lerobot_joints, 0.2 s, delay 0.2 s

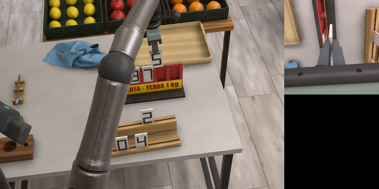R joints 36 37 17 64 -14 79 71, 588 -291 253, -1 -7 -100, -100 2 1, 5. Torso joints 469. Camera -630 -139 1356, 68 -5 -74, -13 -99 -6
{"j1.pos": 35.9, "j2.pos": 36.9, "j3.pos": 16.8, "j4.pos": 64.3, "j5.pos": -14.3, "j6.pos": 79.2, "j7.pos": 71.3, "grip.pos": 4, "t1.pos": 469.1}

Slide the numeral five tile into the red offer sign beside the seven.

{"j1.pos": 34.6, "j2.pos": 42.6, "j3.pos": 15.8, "j4.pos": 57.4, "j5.pos": -15.4, "j6.pos": 79.8, "j7.pos": 70.9, "grip.pos": 0, "t1.pos": 469.2}
